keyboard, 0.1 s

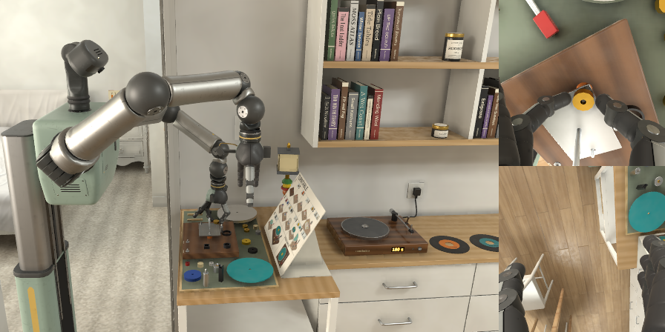R 8 501 1278, 0 100 0, -3 0 100, 126, tips 0 -75 145, 23 74 147, 0 74 147, -23 74 147. L -126 877 1892, -5 100 2, 91 5 -41, 27, tips 0 25 145, 23 -91 138, 0 -20 146, -23 -92 138. Base. Camera 954, 1 32 95, 100 -2 0

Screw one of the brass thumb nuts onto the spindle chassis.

L> q12
